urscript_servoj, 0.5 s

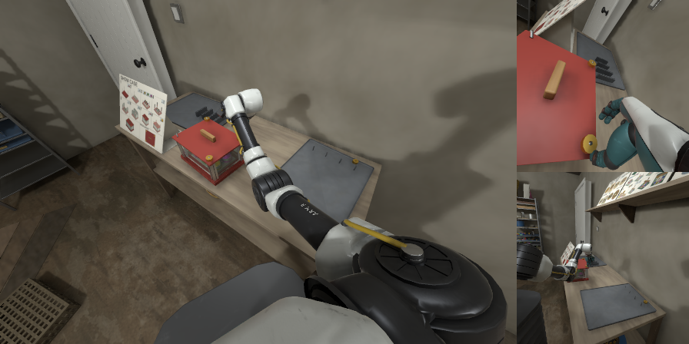R joints 54 3 63 1 -78 0, 690 -261 160, 0 -1 -100, 100 -4 0, 55, tips 12 10 124, 23 80 125, 6 79 125, -10 40 66, -22 39 59. Torso joints 359. Base. Camera 78 -40 637, 58 -30 -76, -45 -89 1
servoj([0.9419, 0.0470, 1.1061, 0.0103, -1.3666, 0.0086])
rq_move(109)
set_thumb([0.012, 0.010, 0.124])
set_index([0.023, 0.080, 0.125])
set_middle([0.006, 0.079, 0.125])
set_ring([-0.010, 0.040, 0.066])
set_little([-0.022, 0.039, 0.059])
set_torso([0.359])
set_base([0.000, 0.000, 0.0000])

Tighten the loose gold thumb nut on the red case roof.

servoj([0.9312, 0.0371, 1.1262, -0.0014, -1.3786, 0.0112])
rq_move(120)
set_thumb([0.022, 0.015, 0.124])
set_index([0.024, 0.079, 0.126])
set_little([-0.021, 0.039, 0.059])
set_base([0.000, 0.000, 0.0003])
